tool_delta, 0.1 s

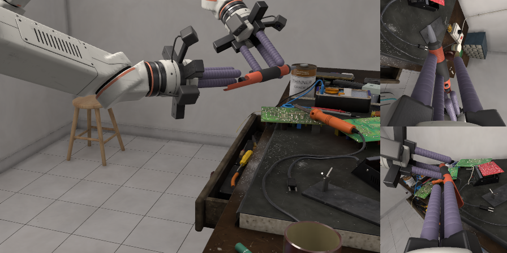R 84 195 858, 89 6 46, 43 -45 -78, 10. L 173 193 898, 42 60 -68, 31 -80 -51, 37. Camera 1347, 0 33 94, 100 0 0

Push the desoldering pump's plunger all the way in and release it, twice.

R510499488500501500499 L497500500500499500491
